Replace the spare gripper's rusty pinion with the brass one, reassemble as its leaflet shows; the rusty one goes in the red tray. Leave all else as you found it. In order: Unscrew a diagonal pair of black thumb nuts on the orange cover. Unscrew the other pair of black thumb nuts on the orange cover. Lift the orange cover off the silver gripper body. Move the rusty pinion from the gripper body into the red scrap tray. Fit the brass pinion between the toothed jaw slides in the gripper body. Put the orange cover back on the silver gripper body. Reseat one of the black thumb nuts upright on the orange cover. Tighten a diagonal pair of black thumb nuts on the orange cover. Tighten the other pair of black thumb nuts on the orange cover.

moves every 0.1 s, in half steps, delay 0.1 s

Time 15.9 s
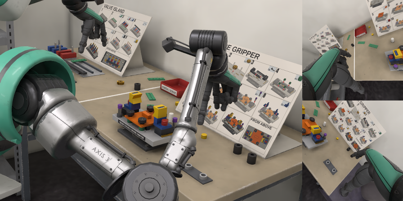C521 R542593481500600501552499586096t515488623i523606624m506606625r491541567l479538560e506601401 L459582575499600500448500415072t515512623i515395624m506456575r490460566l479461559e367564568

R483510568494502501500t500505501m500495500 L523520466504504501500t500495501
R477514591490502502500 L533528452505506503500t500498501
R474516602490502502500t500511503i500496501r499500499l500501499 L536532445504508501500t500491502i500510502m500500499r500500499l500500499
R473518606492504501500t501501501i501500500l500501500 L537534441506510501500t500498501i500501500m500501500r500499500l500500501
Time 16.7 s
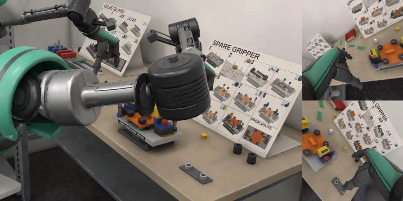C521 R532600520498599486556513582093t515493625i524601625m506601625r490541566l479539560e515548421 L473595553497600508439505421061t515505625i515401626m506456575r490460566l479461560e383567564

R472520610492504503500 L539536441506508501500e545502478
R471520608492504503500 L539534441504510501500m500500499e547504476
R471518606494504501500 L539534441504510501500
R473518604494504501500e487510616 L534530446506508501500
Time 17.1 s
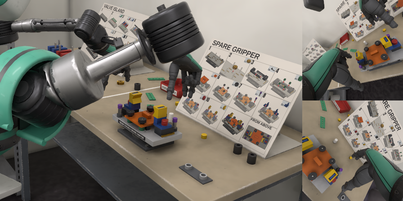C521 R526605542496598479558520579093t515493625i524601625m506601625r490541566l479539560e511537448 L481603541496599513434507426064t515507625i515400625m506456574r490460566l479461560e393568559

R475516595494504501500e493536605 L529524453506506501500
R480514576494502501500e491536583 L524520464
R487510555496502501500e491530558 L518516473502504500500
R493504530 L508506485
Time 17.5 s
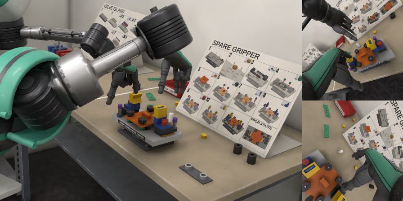C521 R522608559494596474559524577093t515493625i524601625m506601625r490541566l479539560e509544467 L487607533496599516431509428064t515507625i515400625m506456574r490460566l479461560e400569554

R495502509
hold
hold
L500500500
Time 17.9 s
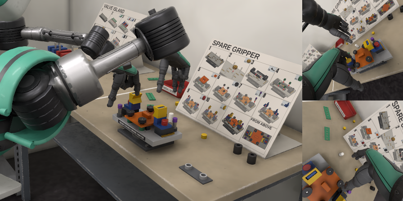C521 R521608560494597475559524577093t515493625i524601625m506601625r490541566l479539560e509545468 L487608532496599516431509429064t515507625i515400625m506456574r490460566l479461560e400569554

R505500495 L504500497 B500500502
R510500486500502500500 L509500490500504500500 B500500507
R517500479500506500500 L512498484500506500500 B500500511
R520498472500506500500 L515498479500506500500 B500500515
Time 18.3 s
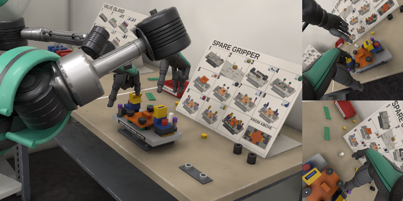C521 R521608560494597475559524577093t515493625i524601625m506601625r490541566l479539560e510545468 L487608532496599516430509429064t515507625i515400625m506456574r490460566l479461560e399569553

R523498468500506500500 L516498477500506500500 B500500518
R527498465500508500500 L518500475500508500500 B500500520
R529500465500508500500 L520500472500508500500 B500500520
R527500465500508500500 L520500474500508500500 B500500519
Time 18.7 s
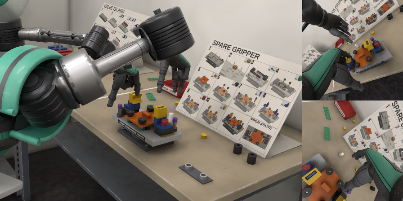C521 R521608560494597475559524577093t515493625i524601625m506601625r490541566l479539560e512544468 L487608532496599516431509428064t515507625i515400625m506456574r490460566l479461560e398569550

R523500468498508500500 L516498477500508500500 B500500518
R518498475 L513498482 B500500515
R513498484500504500500 L510500486500504498500 B500500511
R508500488 L507500491 B500500507
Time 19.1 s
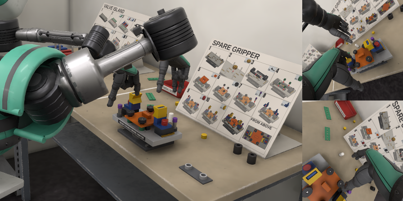C521 R521608561494597475559524577093t515493625i524601625m506601625r490541566l479539560e513545468 L487608533496599516431509428064t515507625i515400625m506456574r490460566l479461560e396570548

R503500495
hold
hold
R497528496 L502528502e500498500
R497558492500502500500 L503556504
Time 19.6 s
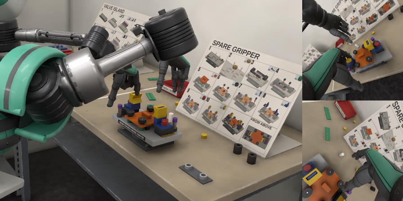C521 R521608561494597475559524577093t515493625i524601625m506601625r490541566l479539560e514545468 L487608533496599516431509428064t515507625i515400625m506456574r490460566l479461560e396569548

R496576490 L503566506
R497570494 L503564504
R498556498 L500550502
R500536498 L498534502
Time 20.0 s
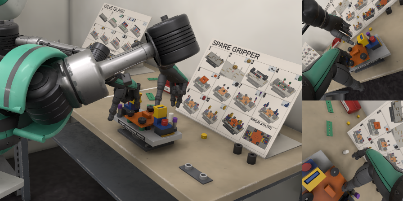C521 R520624559493596474559524577093t515493625i524601625m506601625r490541566l479539560e515549469 L488622533496599516431509428064t515507625i515400625m506456574r490460566l479461560e396575548

R504518489 L494516511
R511504480 L489504522
R518498477 L484498525
R527498477 L475498522e475492518
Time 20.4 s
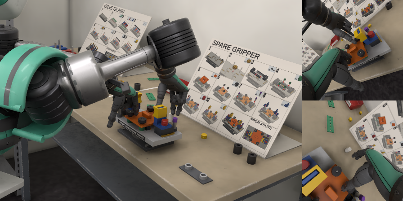C521 R522627557493597475559524577092t520494625i524601625m506601625r490541566l479539560e516550467 L486625536497599516430509429064t515507625i517399626m506456574r490460566l479461560e393576550

R534500484t492499499 L467500520i497501500
R537500494t487502500 L463498508500498502500i495505501
R538500508t487507502 L466500491i496510503
R536500520t485514504 L476502480i498511503
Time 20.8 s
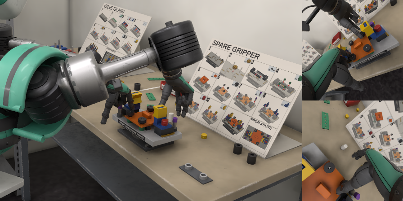C521 R526627555493596474560524576096t525479620i524601625m506601625r490541566l479539560e517551466 L480625539496599516431509429067t515507625i514394623m506456574r490460566l479461560e388575554

R521504529t485520505 L494504475i500507502
R503508528t490519504 L509502478i501501500
R484506523t495519504 L521500480i501497500
R470498517t504502501 L528498483
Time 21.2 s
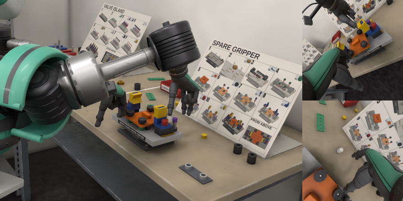C521 R530627560493596474560525576089t507498625i524601625m506601625r490541566l479539560e515551471 L479625534496599516431509429062t515507625i514403626m506456574r490460566l479461560e391576552

R466496502t507494500 L531496493i501494499
R470498489t507493499 L531498505
R478500479t505493499 L525500516i502490498
R485504470t504489498 L514500526i501488497
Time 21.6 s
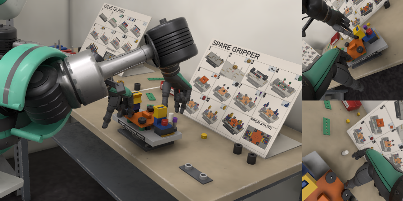C521 R523626560494597475559524577083t513504626i524601625m506601625r490541566l479539560e515550470 L485625533495599516430508429061t515507625i516405627m506456574r490460566l479461560e395576549

R501504467t501485497 L497498529i499491497e486494511
R518498473t496489497 L480496524e477492518
R529498479t493491497 L470498515i498501500
R537500488t489494498 L466502506i498504501
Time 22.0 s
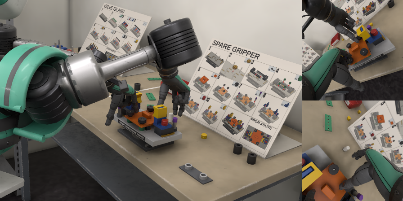C521 R524627556493597475560524577096t527490624i524601625m506601625r490541566l479539560e517550466 L484625539496599516431509429068t515507625i517393623m506456574r490460566l479461560e391575552

R539500504 L466502493i498507502
R535500518t486508502 L473502482i499508503
R521502527t488515504 L488504476i501507502
R503504528t492516504 L504502475
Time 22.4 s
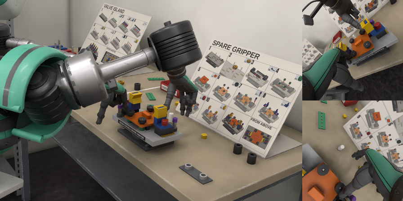C521 R530626557493596475560524576096t513481620i524601625m506601625r490541566l479539560e516551468 L478625537496599516431509429063t515507625i514400626m506456574r490460566l479461560e388576554

R486502525t498513503 L516500477i501499500
R474498516t504504502 L527498479i502497500
R468498505t506499501 L535500488i503495499
R468498493t506497500 L536500500i503493499
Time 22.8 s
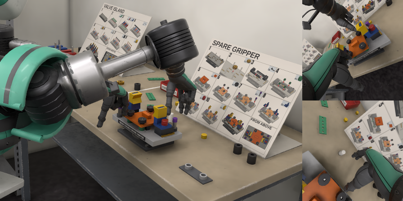C521 R526627561494597475559524577090t510496625i524601626m506601625r490541566l479539560e514550472 L481625533496599516431509428061t515507625i514405627m506456574r490460566l479461560e393576551

R474500480 L529500514i502490498
R483504470t504491498 L516500526i501488497e500494500
R499502468t501488498 L498498527
R514500471t497490498 L484496523i499497499
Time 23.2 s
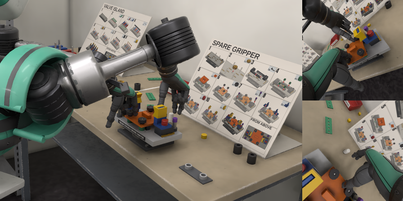C521 R522627558494597475559524577089t520497625i524601626m506601625r490541566l479539560e516549468 L486625536496599516431508428065t515507625i517397625m506456574r490460566l479461560e394575550

R527498477t494491498 L474498514
R536500486t490495498 L467500510i497503501
R540500499 L465500498i497507502
R537502514t487508502 L471502485i497509503
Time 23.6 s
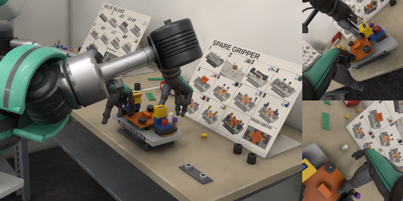C521 R527627554493597475560524576096t523479620i524601626m506601625r490541566l479539560e517550465 L481624539496599516431509429069t515507625i516390622m506456574r490460566l479461560e388576554

R523500529t489514504 L486504476i499511503
R507504531t495514504 L500504474i501510503
R488502528t499511503 L514500477
R475500518t504503501e495504519 L525498480i502500501
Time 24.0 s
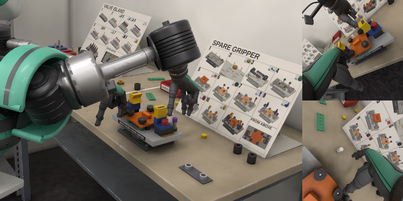C521 R530627560493596474559524577094t509493624i524601625m506601625r490541566l479539560e515551471 L478625535496599516431509428062t515507625i514402626m506456574r490460566l479461560e390576553

R468498505t505499500 L530498487i502496500
R469498495t505497500 L532498497i502494499
R475500482 L528500512i501492498
R481502473t503493499 L520500523i501490497
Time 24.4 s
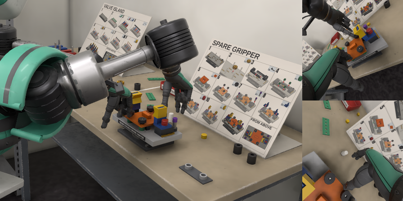C521 R523627561494597475559524577086t514500626i524601626m506601625r490541566l479539560e515550471 L485625532495599516430508429061t515507625i516406627m506456574r490460566l479461560e395576549

R495502468t500490498 L503498528i499491497e491494508
R511498470t497492498 L486498527i499491497e480492515
R524498476t494492497 L473498521i497493498
R534500484t489494498 L464500516i497496498
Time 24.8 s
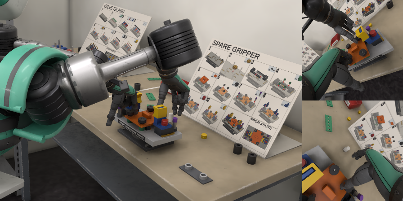C521 R523627556493597475560524577094t525492624i524601626m506601625r490541566l479539560e517550465 L485625537496599516430509429066t515507625i519396625m506456574r490460566l479461560e392575551

R540500497t487499499 L462500504i497502500
R538500512t486507502 L468502489i496507502
R527502526t487514504 L480502475i498510503
R511506531t492515504 L491504469i499510503
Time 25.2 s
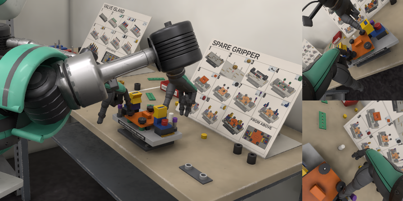C521 R529626556493596474560524577096t513482621i524601625m506601625r490541566l479539560e516551468 L478624537496599516431509428068t515507625i513392622m506456574r490460566l479461560e388576554

R502506522t498515504 L498502478i501508503
Rt504505502 L498500490
R500496500t507500501 Li502500501
Rt506497500 Li502498500
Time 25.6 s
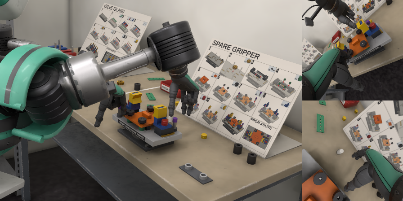C521 R530627560493596474559524577091t510495625i524601626m506601625r490541566l479539560e516552470 L478625534496599516431509429063t515507625i513402626m506456574r490460566l479461560e389576553

hold
hold
R488500504 L512500496
R477498508 L523500492
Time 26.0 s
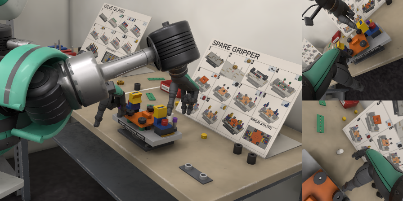C521 R530627560494597475559524577093t515493624i524601625m506601625r490541566l479539560e515551470 L478625534496599516431509428064t515507625i515400625m506456574r490460566l479461560e390576553

R470498505 L531498493
R467498497 L534498498
R471500483t502495499 L530498509i501493498e513494490
R477502471t503491498 L522498521i500490498e505494495
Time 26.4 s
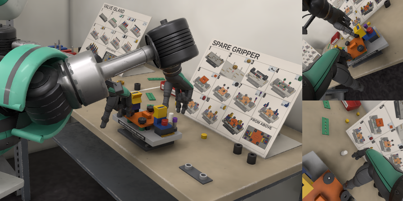C521 R524626561494597475559524577085t514501626i524601625m506601625r490541566l479539560e515550470 L484625532495599516431508429061t515507625i515407627m506456574r490460566l479461560e394576550

R494504464t501488497 L507498527i499489497e493496505
R511500470t497489497 L492500528i498491497
R524500476t494492498 L478500526i497495498
R534500484t490495498 L469498521
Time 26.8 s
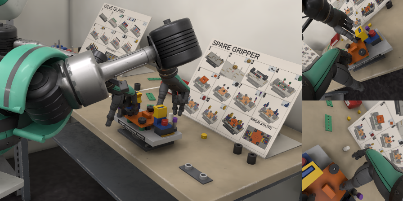C521 R523627555493597475560524577096t524489623i524601626m506601625r490541566l479539560e517550465 L485625537496599516430508429066t515507625i518395624m506456574r490460566l479461560e392576551

R538500500t488502500 L463500508i496502500
R535500514t489509502 L464502494i497506502
R523502527t493513504 L475502484i499508503
R505502530t499511503 L488502478i500509503
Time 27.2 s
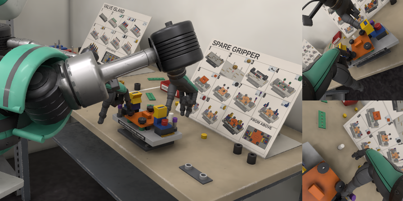C521 R530626556494596475559524577096t510486622i524601625m506601625r490541566l479539560e516551467 L478625538496599516431509429067t515507625i513393623m506456574r490460566l479461560e387576554

R488500524t503505502 L504500475i501506502
R477498518t505501501 L516498477i502504501
R469498507t503499500 L527498481i502500500
R467498497t504497500 L533498489
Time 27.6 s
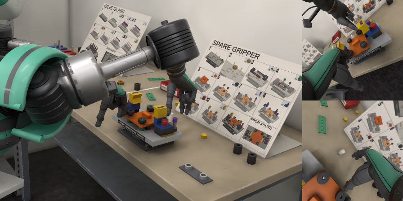C521 R527627561494597475559524577090t512496625i524601625m506601625r490541566l479539560e515550471 L480625533496599516431509428062t515507625i514404626m506456574r490460566l479461560e392576552

R471500483t504494499 L531498503i502495499e518494487
R479500469t503490498 L527498516i502492499e511492492
R496502464t501487497 L514498526i501490498
R515500471t497490497 L501498528i499490498
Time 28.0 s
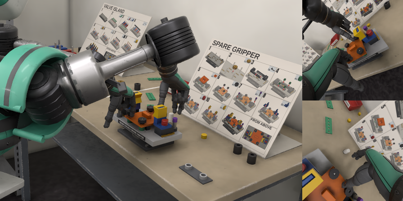C521 R522627557494597475559524577090t520496625i524601626m506601625r490541566l479539560e516549467 L486625534496599516430508429062t515507625i517403626m506456574r490460566l479461560e395575549

R527500479t494493498 L484500527i498494498
R534500486t490497499 L473500521i497498499
R539500502t488503500 L465500512i497502500
R535500516t488510503 L464502502i496506502
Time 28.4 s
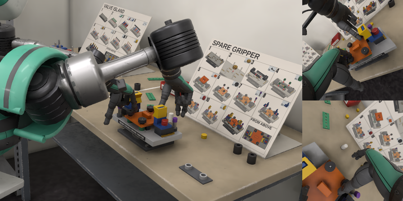C521 R527626554494597475560524576096t519480620i524601626m506601625r490541566l479539560e517550465 L483624539496599516430509429069t515507625i517390622m506456574r490460566l479461560e390575553

R521502527t494513504 L470502489i497510503
R503500528t499510503 L478502479i499512504
R486498523t503503501 L496500474i501509503
R474498516t505500500 L510498474
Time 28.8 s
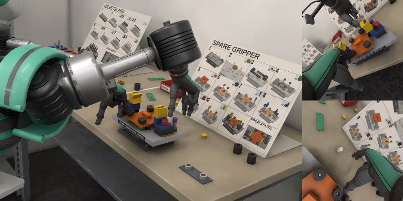C521 R530627560494596474559524577092t510494624i524601625m506601625r490541566l479539560e515551470 L478625536496599516431509429064t515507625i513400625m506456574r490460566l479461560e388576554

R468500505 L523498478i501499500
R467500495t503498500 L530500485e527494481
R472500480t502495499 L532500499i501496499
R483500468t499494499 L530498509i502493498
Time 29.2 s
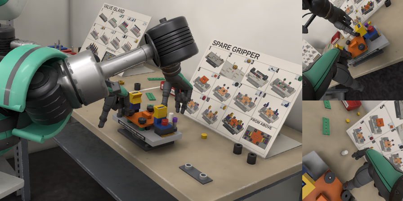C521 R523627560494596475559524577091t517496625i524601626m506601625r490541566l479539560e515549470 L482625533495599516431508428060t515507625i514407627m506456574r490460566l479461560e394575550

R501498469t498496499 L522500521i502489497
R518500477t497498499 L511500529i500487496
R530502485t496501500 L493500532i499487496
R536500494t494505501 L478500528i498488496
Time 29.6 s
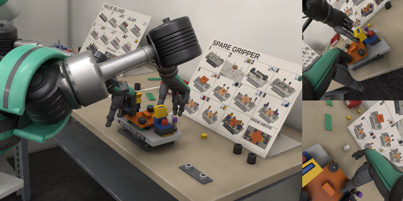C521 R524627554494597475560524577096t519485622i524601626m506601625r490541566l479539560e516549465 L486625535496599516430508429062t515507625i518403627m506456574r490460566l479461560e393576550

R536498508t495509502 L467500522i498491497
R528500524t499510503 L461502510i497498499
R511500531t501507502 L461502496i496504501
R496498527t502501501 L467500487i497507502
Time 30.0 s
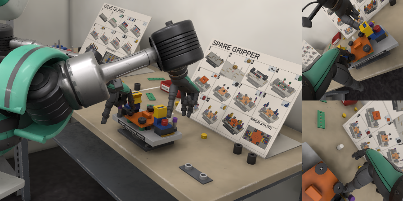C521 R530627557493596475559524577093t513493624i524601625m506601625r490541566l479539560e516550468 L480625539496599516431509429069t515507625i516389622m506456574r490460566l479461560e388576554

R483498521 L482498487i499508502
R476498514 Li501505502
R470500505t501498499e499500504 L500500500
R466500493t501497499 Li501502501
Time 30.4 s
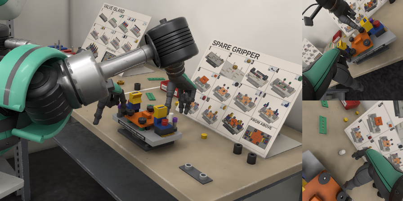C521 R527627561494597475559524577090t514496625i524601626m506601625r490541566l479539560e514550471 L477625537496599516431509428065t515507625i514397625m506456574r490460566l479461560e387576555

R470500479t502494499
R483498468t500493499
R503498469t498495499
R520500472500500500500t497498499
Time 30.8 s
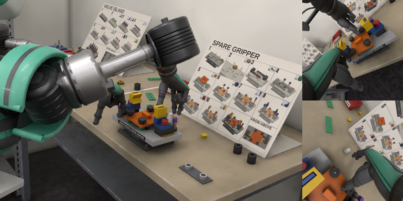C521 R522627557494597475559524577095t518491624i524601626m506601625r490541566l479539560e516549467 L476625537496599516431509429064t515507625i515400625m506456574r490460566l479461560e387576555

R533500476t496500500
R539500479t494505501
R528502487t496509502
Rt498507501
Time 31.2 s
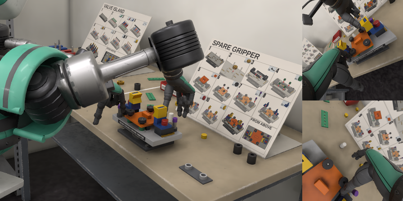C521 R528627552494597475560524577096t514489623i524601626m506601625r490541566l479539560e518550462 L477625537496599516431509429064t515507625i515399625m506456574r490460566l479461560e387576555

Rt501503501
hold
R500498500
hold
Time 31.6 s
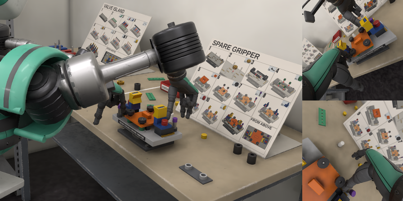C521 R529627552494597475559524577093t514493624i524601626m506601625r490541566l479539560e518550462 L477625537496599516431509428064t515507625i515399625m506456574r490460566l479461560e387576555

hold
R507498517 L504500489
R511498533 L511500478
R510500535 L518500477e522494486
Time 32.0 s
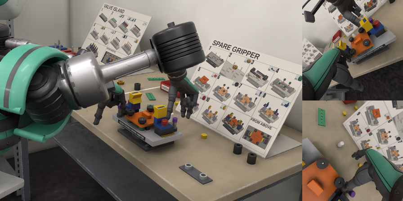C521 R530626554494597475559524577092t515494625i524601626m506601625r490541566l479539560e517550466 L477625536496599516431509429064t515507625i515399625m506456574r490460566l479461560e388576554

R503500530 L523500482
R488498526 L532500485
R478498524500502500500 L535500488500502498500i501496499
R482500513504514501500 L523500494495508495500
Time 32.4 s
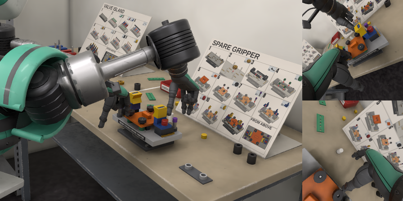C521 R529626560494597475559524577093t515494624i524601626m506601625r490541566l479539560e515550472 L483625532496599516431509429063t515507625i515402626m506456574r490460566l479461560e394576550

R490500502509526505500 L506498499491514493500
R495498495509532507500 L498498500488518492500
R496498490509534507500 L496498503488520490500
R496498490509534507500 L496500503486520490500i500501500
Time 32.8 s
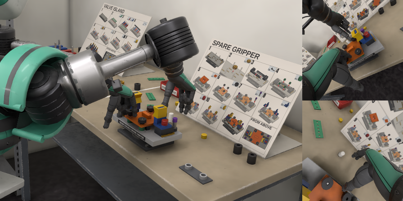C521 R526627561486597482572523565093t515493624i524601626m506601625r490541566l479539560e515549470 L485625531502600510424508436064t515507625i515399625m506456574r490460566l479461560e389578553

R496500490509534507500 L498500502486518490500
R494502491509534507500 L501500504488518490500
R494502489509534507500 L499500504488518490500
R492500489509534507500 L499500504488518492500
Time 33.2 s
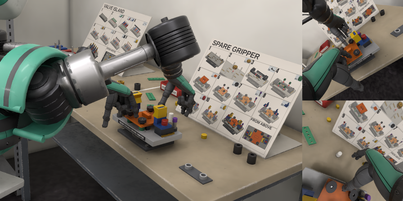C521 R525627560478597494585523547093t515493624i524601626m506601625r490541566l479539560e515549468 L485625531510600500416508446064t515507625i515400625m506456574r490460566l479461560e381582557

R494500491507530505500 L498500500488518492500e473510510
R505500507505518503500 L496500487
R512500524 L493500473496504499500
R508500533 L502500465
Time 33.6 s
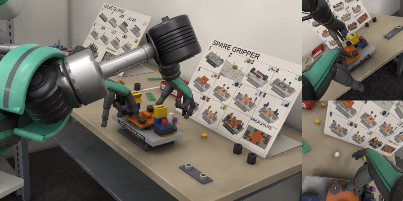C521 R525627560474597503592524532093t515493624i524601626m506601625r490541566l479539560e515549469 L485625530514599492411509454064t515507625i515400625m506456574r490460566l479461560e378583558

R495500533500500500500 L513500469
R482498527 L524500472
R475498518t502498500 L533500476i505497500
R468500505t502496499 L537502492i504493499
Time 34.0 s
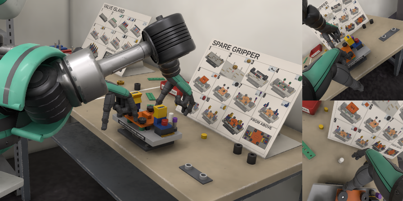C521 R523627567474597502592524532089t513498625i524601626m506601625r490541566l479539560e512549475 L487625524514599491412508454061t515507625i514406626m506456574r490460566l479461560e383584556

R466502493t503493499 L532500509i503489498
R472502480t500490498 L516500524i502490498
R485500472t497489497e512500474 L499498529i500497499e493494505
R500498465t493491497 L484498527i498501500e478494514
